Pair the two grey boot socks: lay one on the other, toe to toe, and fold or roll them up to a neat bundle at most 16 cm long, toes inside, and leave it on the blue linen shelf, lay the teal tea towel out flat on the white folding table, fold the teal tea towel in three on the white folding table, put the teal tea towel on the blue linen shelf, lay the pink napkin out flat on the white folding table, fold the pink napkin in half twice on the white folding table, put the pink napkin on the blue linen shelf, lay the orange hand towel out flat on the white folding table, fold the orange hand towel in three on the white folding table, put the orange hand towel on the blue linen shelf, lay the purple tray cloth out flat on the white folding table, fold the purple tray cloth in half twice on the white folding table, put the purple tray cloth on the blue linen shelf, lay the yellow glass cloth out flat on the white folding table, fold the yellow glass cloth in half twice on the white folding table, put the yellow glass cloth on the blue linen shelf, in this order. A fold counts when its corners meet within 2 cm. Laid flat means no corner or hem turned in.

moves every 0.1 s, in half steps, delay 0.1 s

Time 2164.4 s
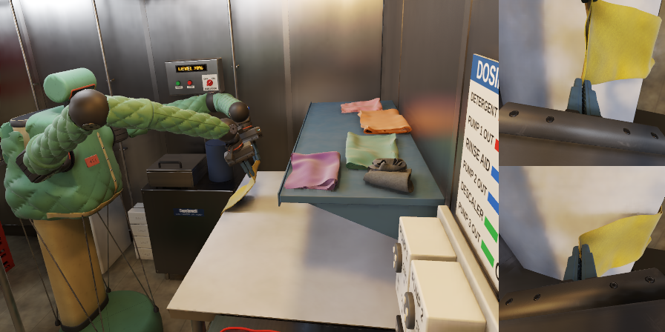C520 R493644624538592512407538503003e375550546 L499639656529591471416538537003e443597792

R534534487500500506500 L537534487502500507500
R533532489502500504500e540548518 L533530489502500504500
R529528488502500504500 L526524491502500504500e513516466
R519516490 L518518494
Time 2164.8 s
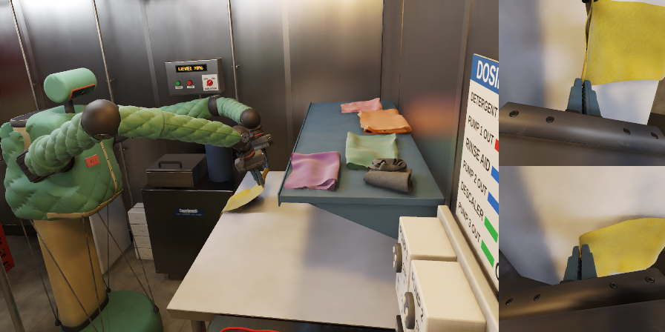C520 R501652622533593513406533503003e382558548 L508647653524593472414534538003e446601786

R512510492500500503500 L511510496
R505502494 L504504498
hold
hold
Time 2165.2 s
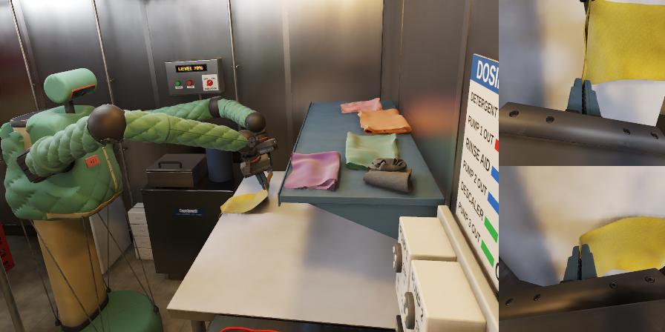C520 R505656620531594513405531503003e384561549 L511651652523593473413532538003e447602784

hold
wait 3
R498496499 L500494500
R501494498 L501494498
R507494495 L505496497
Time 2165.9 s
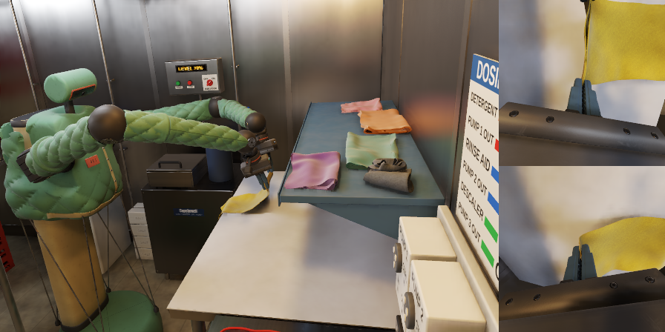C520 R505656621532594513405531503003e384561549 L511651652523593473413532538003e447602784

R511496493 L507496495
R512496492501502498500 L510496495
R512496492 L512496495
R511494493 L511496493
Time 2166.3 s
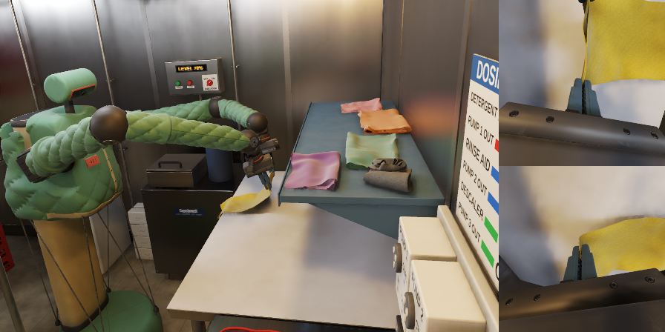C520 R508655620532594513405532504003e385563550 L513651652523593473413532538003e448603782

R512496495 L510496495500498500500
R511496496 L511496496
R508496497498500499500 L511494496
R504496495 L505494497
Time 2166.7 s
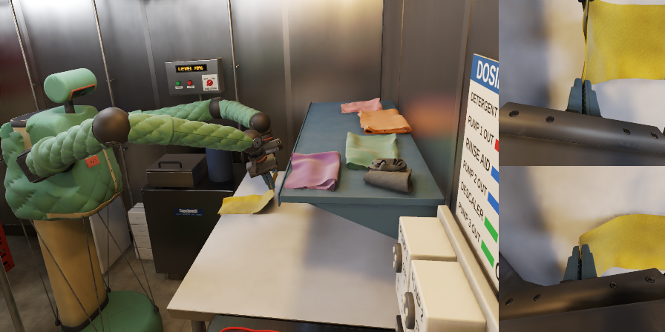C520 R511655619532594513405532504003e387564551 L516651651523593473413532537003e448603780

R500496497 L501496498
R498496499
hold
hold
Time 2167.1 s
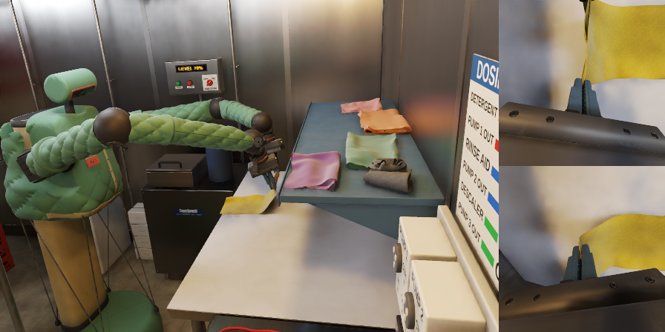C520 R512655619533594513406533504003e387564551 L518651651523593473413532537003e449603779

R493492499 L490492499501500498500
R486486501500500497500 L484486500501500496500
R476478503499500492500 L473478504499500492500e498494506
R468474507498500490500 L465474507499500489500
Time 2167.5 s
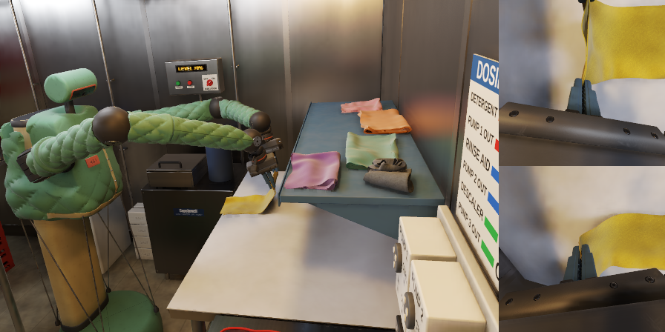C520 R510654619534593513406534504003e386563551 L516650651525593473414534537003e448602780

R462472510496500489500 L458472509498500487500
R462476510498500487500e487476500 L458478506498502487500
R464484509498500487500 L461486506498502487500
R462492507498500487500 L459494505498500487500
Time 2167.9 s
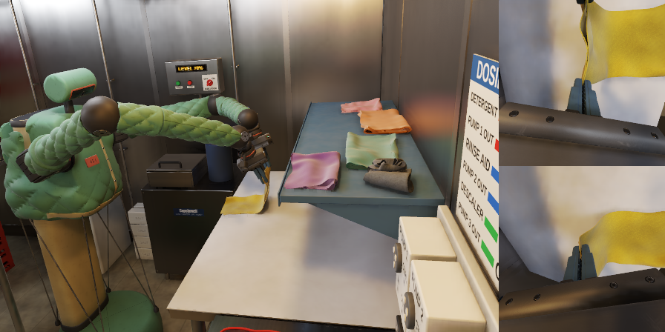C520 R503649621543590511410543503003e381555549 L507645653534590471418543537003e446600787

R462498507498500487500e490506487 L456500505498500487500
R461500506496500486500e492524472 L454500508496500486500e493506520
R456502505497500485500e493534465 L453502509496500486500
R455504506497500485500e493536465 L451504508497500485500
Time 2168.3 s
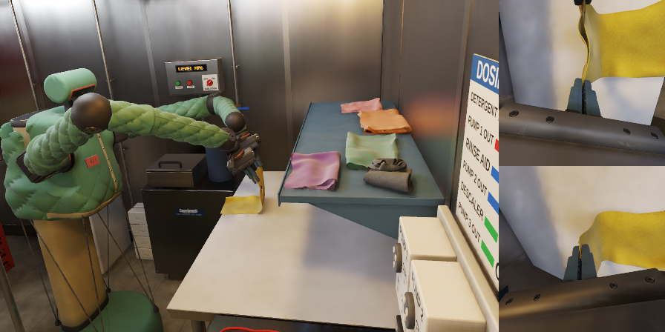C520 R495649623551585508414552502003e376552545 L498645654543585469422552536003e443600793

R455506506497500485500 L451508505497500485500
R458508506496500486500 L452506504496500486500
R461510506498500487500 L456512505496500489500
R462514504498500487500 L459518505498500487500
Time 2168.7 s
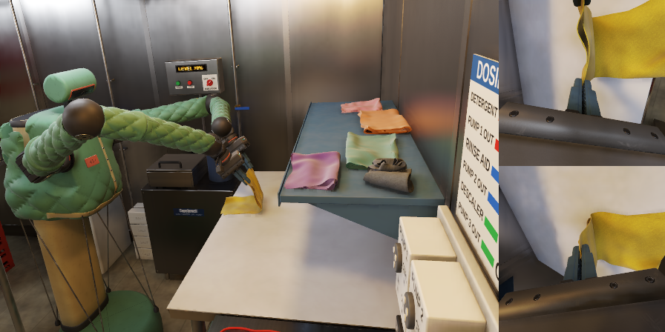C520 R486651624560579507420561501003e372554539 L488647656552579467429561534003e441601798

R463518503498500487500 L462522502498500487500
R465522501498500487500 L463524503499500489500
R466524503496500489500 L465524504498500490500e499518504
R469524502498500490500e509530492 L466524503498500490500
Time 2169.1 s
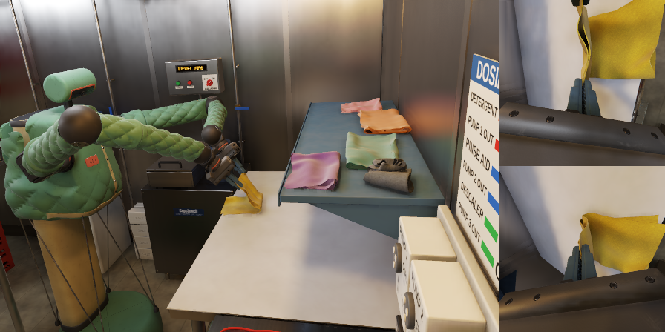C520 R479655625567574505426568499003e370558535 L481653657558574466434568533003e440605801

R469524505498500490500 L466526503498500490500
R469526505498500490500 L465532501498500490500
R471530504499500492500 L466534500499500492500
R473532501499500492500 L469532500498502493500
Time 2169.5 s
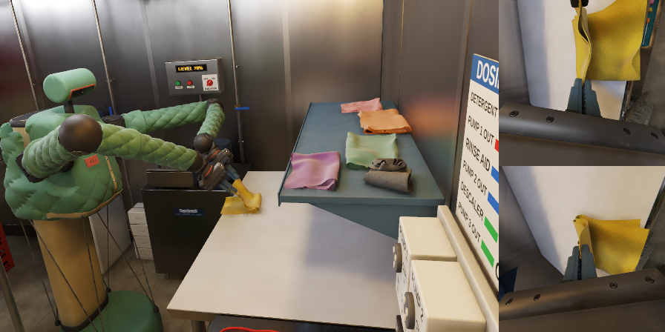C520 R473661626572569504431572498003e370564532 L474660658563569464439573532003e439609802

R476532498498500493500e511538493 L472532499498502493500
R476528500498500493500 L473530501500500494500
R477526502 L476530500500500494500
R479526503500500494500 L480528499500500494500
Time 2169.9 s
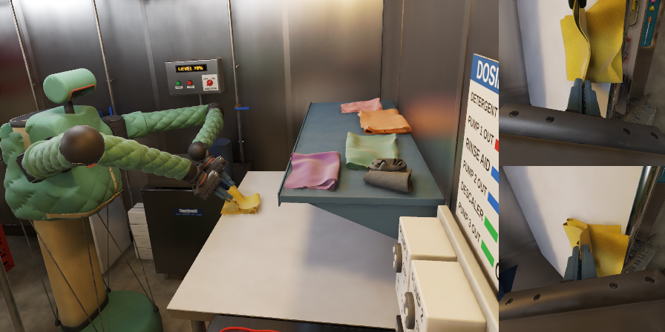C520 R468668627576565503435576497003e371571529 L468667658566566463443576532003e439615803

R482522503 L482524500498500496500
R487514500500500497500 L486516501e501512496
R493504499 L492508501
L496500499501500498500
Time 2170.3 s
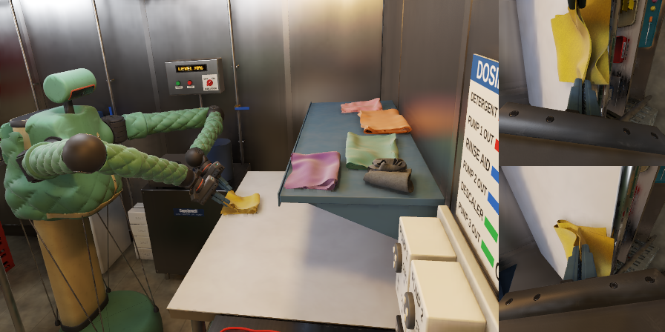C520 R465673627577564503436577497003e372577527 L465672658568564463445577531003e439619802

hold
hold
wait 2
R496498499 L498498499
hold
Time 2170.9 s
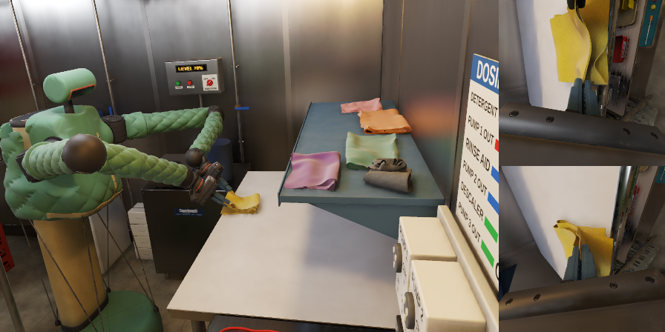C520 R465673627577564503436577497003e372577527 L465672658568563463445577531003e439619802

hold
hold
R496500499498500499500 L494500500
R493502499e504528493 L492502501498500499500
R491504498500500497500e499540486 L487506502
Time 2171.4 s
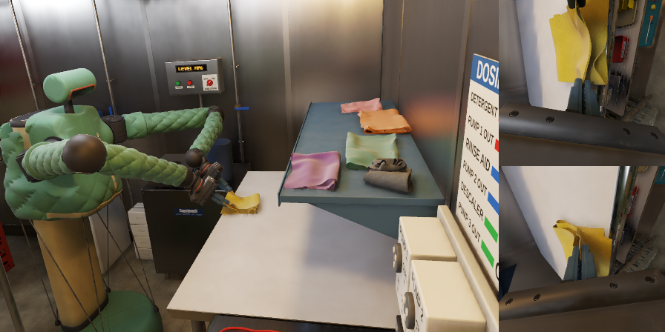C520 R464673627577564503437577497003e372577527 L465673658568563463445577531003e439619802

R491504495e497540485 L486508501
R491508495 L486510498
R493508496 L488508498
R494510498 L490510499499500502500
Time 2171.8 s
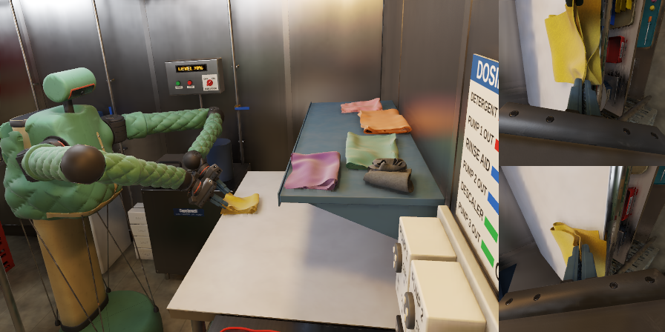C520 R463675626578563503437578497003e371584524 L463675658568563463445578531003e439620802

R497506500 L493506499
R497502500
hold
hold
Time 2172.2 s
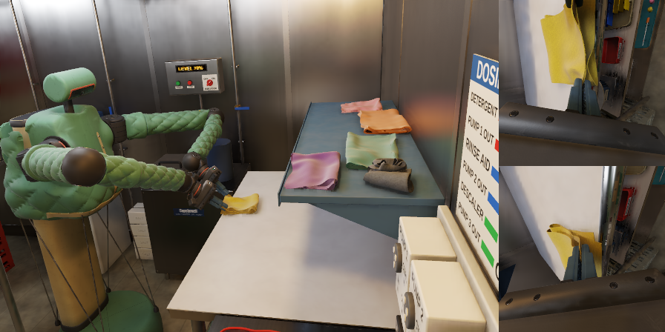C520 R463677626578563503437578497003e371585524 L462677658568563462445578530003e439622802

R498494499500500500515 L497496500501500498504
R501494498500500500509 L500494500501500498509
R503492500 L501492498
R503490500 L503492497500500500508
R503490500500500500503 L503492497
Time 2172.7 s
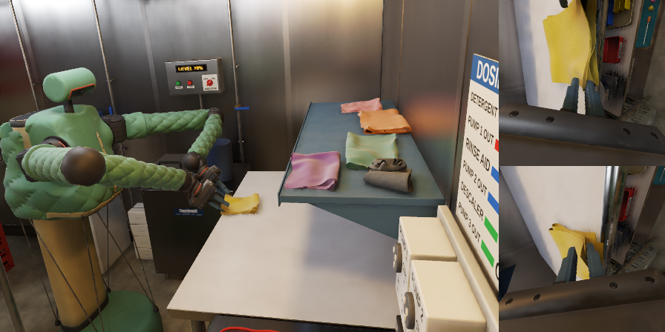C520 R463676626578563503437578497016e371585524 L462676658568563463445578531012e439621802

R503492500500500500512 L503492497500500500504
R502492501 L503492497
R500492500 L501492498
L497492500
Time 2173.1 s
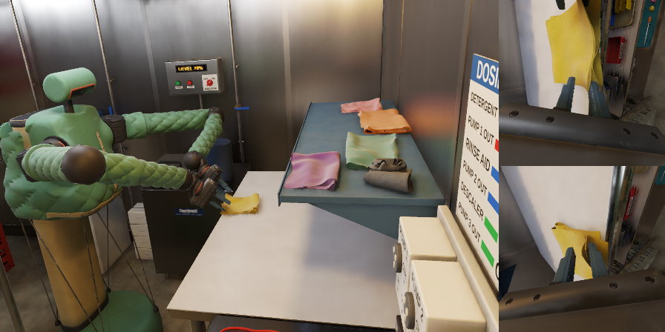C520 R464675626578563503437578497024e371584524 L463675658568563463445578531024e439621802

R493496499 L494494500
R490496499 L492496501
R487496500 L492496501
R484498500 L490496502
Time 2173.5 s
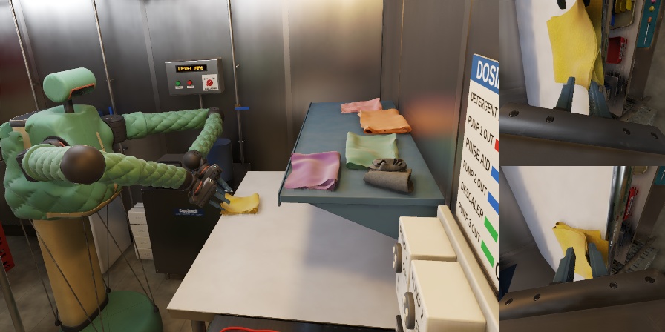C520 R464675626578563503437578497024e370584524 L463674658568563463445578531024e439621802

R483498499 L489498504
R484496497 L489498504
R486496498e500500500 L490496502
R486496498 L493496502
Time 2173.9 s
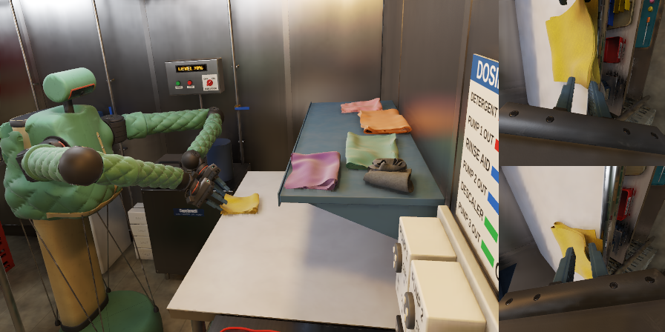C520 R461674626578563503437578497024e369584523 L461674659568563463445578531024e439621803

R484498500 L493496502
R486498498 L492498503
R486498498 L490498502
R486498498 L490498502
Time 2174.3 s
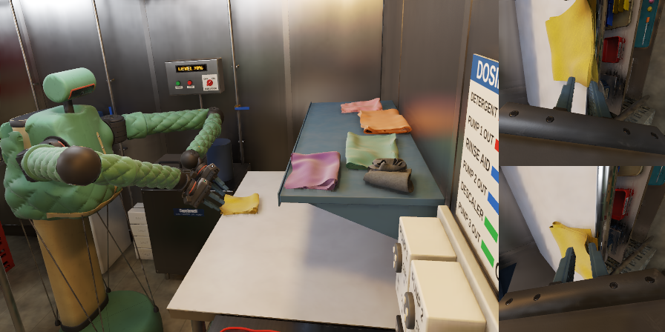C520 R458674626578563503437578497024e368584522 L460674660568563463445578531024e439621803

R486498498 L492496503
R487498500 L493496502
R486496501 L492496501
R486492501 L489492504
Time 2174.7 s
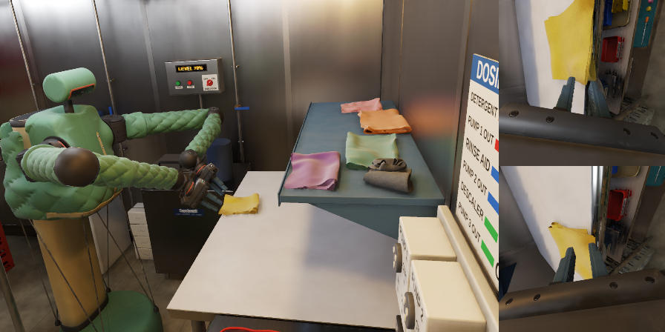C520 R455674626578563503437578497024e367584521 L459674660568563463445578531024e438621804

R487486500e499492502 L488488505
R487480500 L489480504
R487478500 L489476504e501486498
R488476498 L490474505
